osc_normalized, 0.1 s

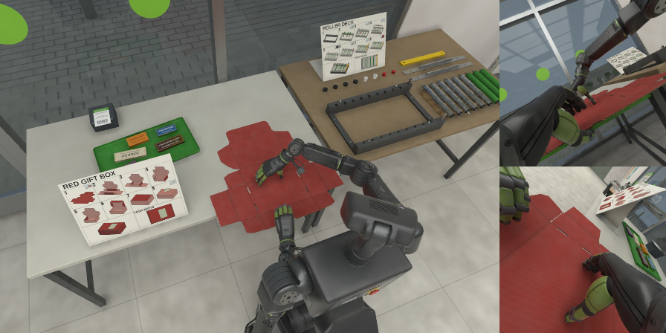R 543 20 16, 0 2 -100, 2 100 2, 95, tips 15 -10 123, 21 101 125, 4 99 125, -12 102 122, -28 98 105. L 348 20 35, 68 -34 -65, -66 11 -75, 42, tips 15 -18 125, 21 -75 125, 4 -76 125, -12 -75 122, -28 -77 109. Base. Camera -155 415 1319, 51 -21 -83, -35 -94 2

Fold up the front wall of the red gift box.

[-0.002, 0.001, 0.001, 0.000, 0.000, 0.000, -0.94, 0.000, 0.000, 0.000, 0.000, 0.000, 0.000, 0.000, 0.000, 0.000, 0.000, 0.000, 0.000, 0.000, 0.000, 0.000, 0.059, -0.002, 0.078, 0.042, 0.019, -0.004, 0.39, 0.000, 0.000, 0.000, 0.000, 0.009, 0.000, 0.000, 0.007, 0.000, 0.000, 0.010, 0.000, 0.000, 0.016, 0.000, 0.000, 0.000, 0.000]
